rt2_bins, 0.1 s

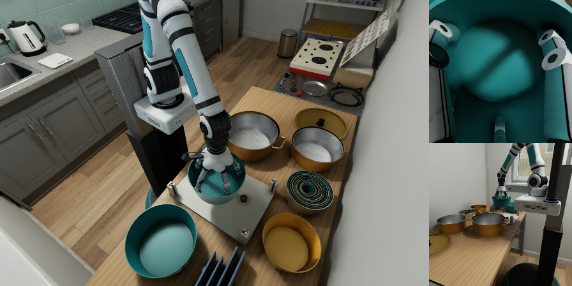R 432 -136 188, 0 -1 -100, 16 99 -1, 148, tips 0 -87 144, 79 -27 150, 48 64 151, -48 63 152, -78 -27 151. Base. Camera 706 -472 835, -43 52 -74, 79 61 -3

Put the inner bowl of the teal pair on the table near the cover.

0 127 148 128 128 128 128 0 128 128 128 128 128 128 128 128 128 128 128 128 128 128 128 128 128 128
